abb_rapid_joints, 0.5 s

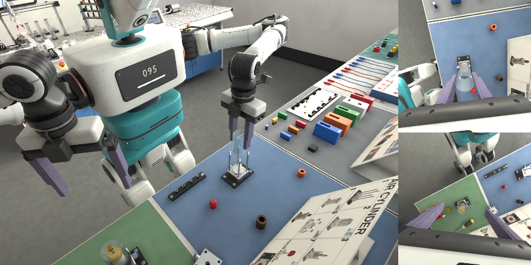R joints 145 69 -115 128 -59 100 -83, 305 -287 296, 0 0 -100, 64 77 0, 128. L joints 100 40 -93 117 -82 90 -17, 383 137 179, 0 0 -100, 100 -8 0, 46. Torso joints 330. Base. Camera 696 -318 684, -57 51 -65, 71 70 -7
T_ROB_R: MoveAbsJ [144.5,69.4,-115.0,127.8,-59.4,99.9,-83.2], vmax, fine, tool0;
T_ROB_R: g_MoveTo 128.0;
T_ROB_L: MoveAbsJ [100.0,39.9,-92.9,117.3,-81.6,89.7,-17.4], vmax, fine, tool0;
T_ROB_L: g_MoveTo 46.1;
Set_torso [329.6];
Set_base [0.0,0.0,0.0];

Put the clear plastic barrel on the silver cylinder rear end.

T_ROB_L: MoveAbsJ [93.3,40.1,-98.9,118.2,-91.1,82.9,-16.6], vmax, fine, tool0;
T_ROB_L: g_MoveTo 36.2;
Set_base [-0.1,0.0,0.0];
